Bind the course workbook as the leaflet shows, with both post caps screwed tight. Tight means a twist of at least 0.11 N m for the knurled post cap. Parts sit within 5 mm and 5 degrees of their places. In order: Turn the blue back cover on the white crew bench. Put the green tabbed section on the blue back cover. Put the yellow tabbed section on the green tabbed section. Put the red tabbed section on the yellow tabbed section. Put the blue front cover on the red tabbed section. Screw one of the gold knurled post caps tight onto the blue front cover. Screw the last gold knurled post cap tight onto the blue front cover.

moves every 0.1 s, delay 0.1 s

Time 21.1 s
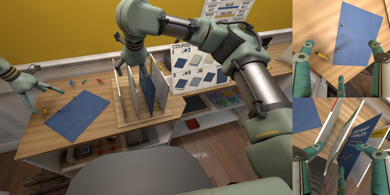C549 R488581359491594534596500527086t500444647i542524647m458524647e562541333 L377617353526596509594473521142t500582646i571459647m429459647e370557277 E491549

Rt500509500i489494500m511494500
Rt500511500i489494500m511494500
R500503500t500512500i495497500m505497500
R498514504t500512500i495497500m505497500
R496529509t500512500
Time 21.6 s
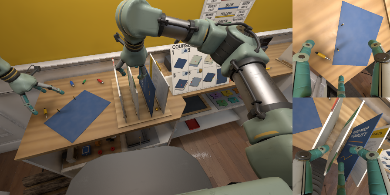C549 R488582359491594534596500527054t500459647i527516647m473516647e562542333 L376617353526596509594473521142t500582646i571459647m429459647e370557277 E491549

R495544515t500505498i491495497m509495497
R493549517500501499500t500502500i498499500m502499500
R490542513501501497500t500504499i495497498m505497498
R488529507502502496500t500515496i486492494m514492494
R491515501502501497500t500503501i502501501m498501501
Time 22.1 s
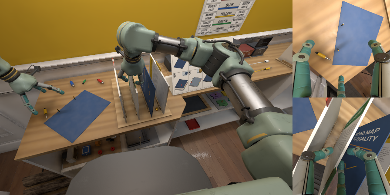C549 R485597365492594533597499526038t500469646i522513646m478513646e559554334 L376617353526596509594473521142t500582646i571459647m429459647e370557277 E491549

hold
hold
hold
Rt500499500i502501500m498501500
Rt500507500i495497500m505497500
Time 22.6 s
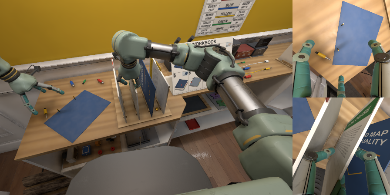C549 R483601365495594535597496525038t500472647i523513647m477513647e555557334 L377617353526596509594473521142t500582646i571459647m429459647e370557277 E491549

Rt500517498
Rt500526490
Rt500530480
Rt500528477
Rt500525474
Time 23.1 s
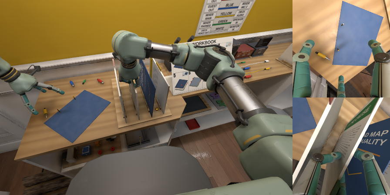C549 R483601365495594535597496525017t500495640i519512647m481512647e555557334 L377617353526596509594473521142t500582646i571459647m429459647e370557277 E491549

R501498499t500523473i499491498m502492498
Rt500522473i499484497m502485497
Rt500521473i497481496m503481496
Rt500521472i494479494m506479494
Ri492478494m508478494
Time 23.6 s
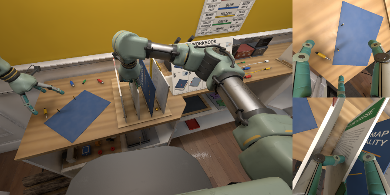C549 R483601365495594535597496526019t500502634i518517647m481517647e555557334 L377617353526596509594473521142t500582646i571459647m429459647e370557277 E491549

hold
hold
hold
hold
hold
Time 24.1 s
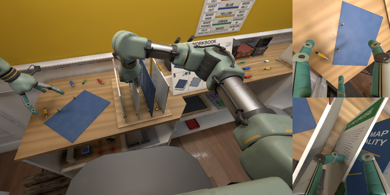C549 R483601366495594535597496525017t500501634i518516647m482516648e555557334 L377617353526596509594473521142t500582646i571459647m429459647e370557277 E491549

hold
R501497499
hold
hold
R500490499
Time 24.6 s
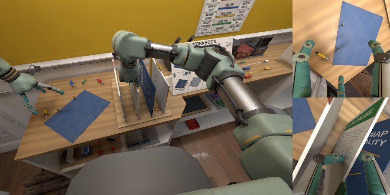C549 R483601366495594535597495526017t500501633i518516648m482516648e555557334 L377617353526596509594473521142t500582646i571459647m429459647e370557277 E491549

R500480498
R500467498
R501455498
R501442498
R501432498
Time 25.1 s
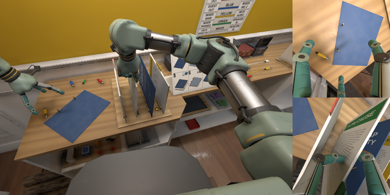C549 R483591365495594535597495525017t500502633i517517648m481515648e554550334 L377617353526596509594473521142t500582646i571459647m429459647e370557277 E491549

R501427498
R500425499
R501423499
R501422498
R503422498
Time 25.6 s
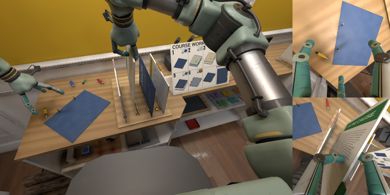C549 R482563366495594535597496525017t500501633i517517648m481514648e552530331 L377617353526596509594473521142t500582646i571459647m429459647e370557277 E491549

R501425496
R491433490502503503500
R478444482505506507500
R462461472507509512500
R451475466509512517500
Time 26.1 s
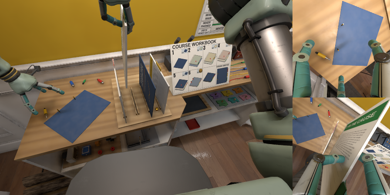C549 R478537363493593537598499522018t500502633i517518648m481515648e546510324 L377617353526596509594473521142t500582646i571459647m429459647e370557277 E491549

R445486461510514521500
R444494458510515524500
R448507460510516526500
R454522464509516528500
R461539470508515528500
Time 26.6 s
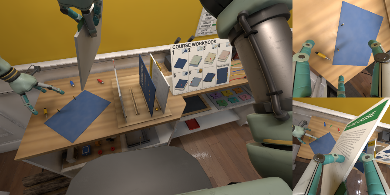C549 R456533349476582552597526503017t500501633i517518648m481515648e539506320 L377617353526596509594473521142t500582646i571459647m429459647e370557277 E491549

R466551475507513528500
R470559478506511528500
R472562479505510527500e482548516
R475565479504509527500
R477566479503508526500
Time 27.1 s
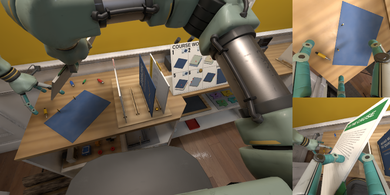C549 R442555340459564565580560491017t500501633i517518648m481515648e533516325 L377617353526596509594473521142t500582646i571459647m429459647e370557277 E491549

R479567481503507525500
R480568483502506525500e477572508
R481569485502505524500e478580504
R482570486502505524500
R484569487502504523500
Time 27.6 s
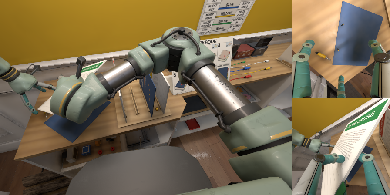C549 R433582335447546571555583487018t500502632i517518648m481515648e524541329 L377616353526596509594473521142t500582646i571459647m429459647e370557277 E491549

R487568488501503523500
R490569492501502521500
R490570498501501519500i502491499m501495499
R490564506500501514500i503484497m501492497 Lt500512496
R489555513499500509500i502483496m502489496e496530488 Lt500520494
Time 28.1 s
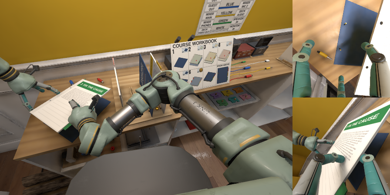C549 R427610331438524575523596488019t500501631i515523647m481514647e520577324 L375617353523597509594475523135t500562652i571459647m429459647e370557277 E491549

R490543516498500504500i499482496m503486495e493514491 L509493498501502497500t500528492
R491531516i498481496m504484495 Lt500535489
R493521514i498481498m505484496 Lt500540486
R494512512 Lt500544483
Lt500548480
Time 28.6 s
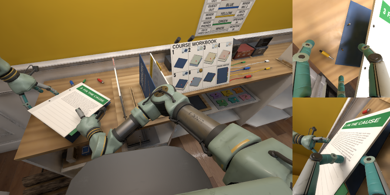C549 R425621333435516574513599491017t500499629i510526644m480509646e520585321 L373618354521597510594477527133t500560652i571459647m429459647e370557277 E491549

Lt500549478
Lt500549476
Lt500547476
hold
hold
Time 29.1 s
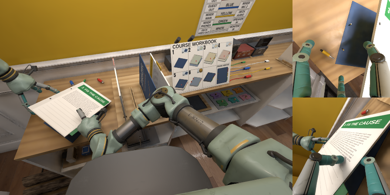C549 R426622333436515575512599491018t500499629i509529644m481506646e520586320 L372618354521597510593477529142t500574650i571459647m429459647e370557277 E491549

R493494510 L518494497
R495486509 L516494498
R496478508 L513494500t500535479
R498474506 L508494502
R499474505 L502495505t500532480
